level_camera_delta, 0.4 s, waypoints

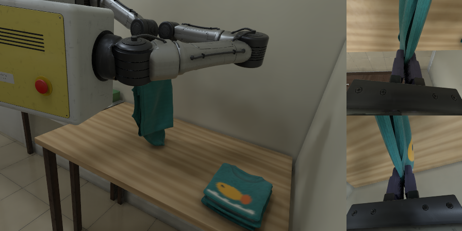R 0 229 945, 3 100 -3, -78 4 62, 7. L -88 228 834, 3 100 -2, 78 -4 -62, 7. Base. Camera 533, 5 40 92, 99 -12 0

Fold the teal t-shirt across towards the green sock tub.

R458535508498494497499 L463535504497494498499 B500500500
